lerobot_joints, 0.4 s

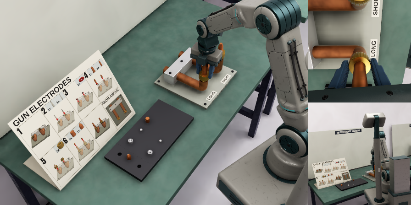R joints -7 22 -10 112 5 47 60, 514 -13 940, 0 0 -100, -92 -40 0, 41. Torso joints 486. Camera -264 745 1979, 55 -37 -75, -58 -82 -3
{"j1.pos": -7.0, "j2.pos": 21.8, "j3.pos": -10.4, "j4.pos": 111.7, "j5.pos": 5.1, "j6.pos": 47.1, "j7.pos": 60.4, "grip.pos": 37, "t1.pos": 485.8}

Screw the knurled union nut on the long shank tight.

{"j1.pos": -16.8, "j2.pos": 23.0, "j3.pos": -22.2, "j4.pos": 111.4, "j5.pos": 11.1, "j6.pos": 48.1, "j7.pos": 108.5, "grip.pos": 28, "t1.pos": 485.9}
